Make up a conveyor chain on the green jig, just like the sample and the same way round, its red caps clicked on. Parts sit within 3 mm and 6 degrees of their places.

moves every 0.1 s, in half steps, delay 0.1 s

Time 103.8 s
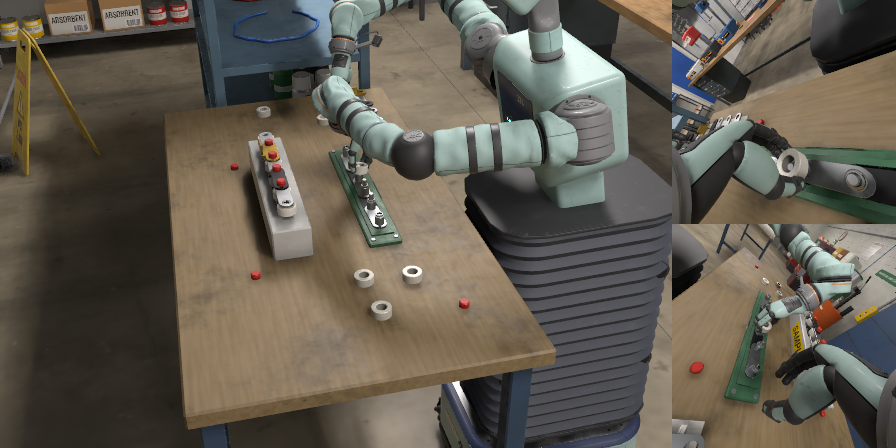C532 R494700707499600500472500404031t513518604i520561605m505561605e559644770 L502719661493599486446484417031t512482604i521439605m505439605e529674588

L503500497
L500500494
L499500493503500497500
L499502493509500495500
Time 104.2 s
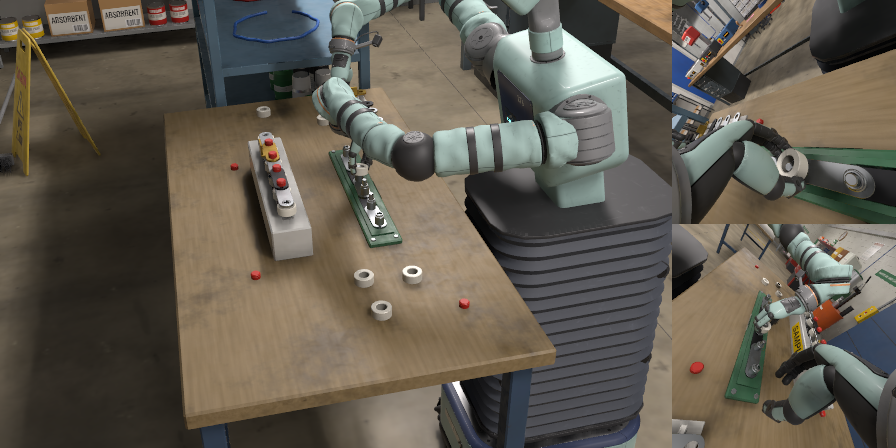C532 R494700707499600500472500404031t513518604i520561605m505561605e559644770 L502720661493599486446484417031t512482604i520439605m505440605e529674588

L499502493516500491500
L500502494519500488500
L502504496513500490500
L503508497509500495500t503484496i498510498
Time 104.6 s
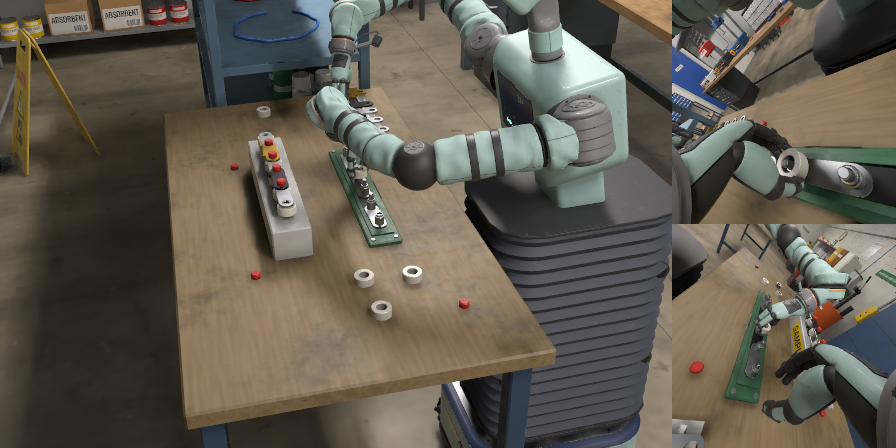C532 R494700707499600500472500404031t513518604i520561605m505561605e559644770 L501721660500600496445496417031t512482604i520439605m505440605e530679585

L504508499
L501508499501500499500
L501508499
hold
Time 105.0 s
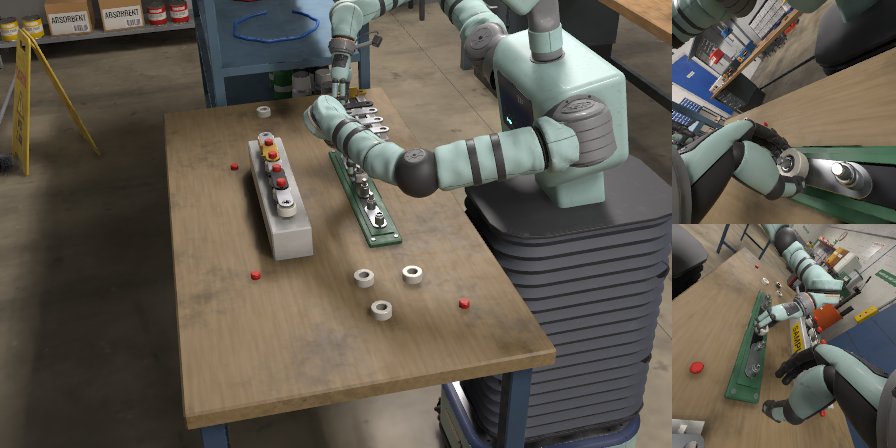C532 R494700707499600500472500404031t513518604i520561605m505561605e559644770 L501723660503600500445501417031t514483604i520439606m505440605e530682585

hold
L503498497t501487497i499508498m500505498
Lt500495499i500503499m500502499
Lt500501500i500499500m500499500
Lt500501500i500499500m500499500
Lt500502500i500498500m500498500
Lt500502500i500498500m500498500
Lt500505500i500495500m500495500
Lt500507500i500493500m500492500
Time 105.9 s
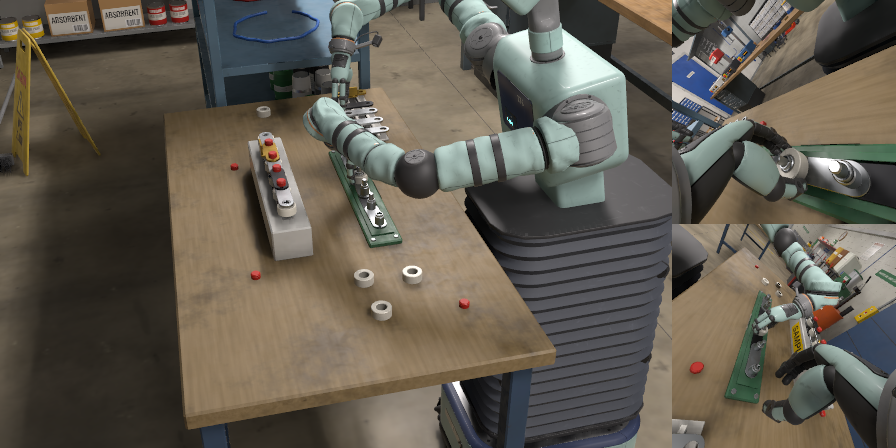C532 R494700707499600500472500404031t513518604i520561605m505561605e559644770 L501724660503600500445501416036t513485604i520436605m505437605e530682585

hold
Lt499503500
hold
hold
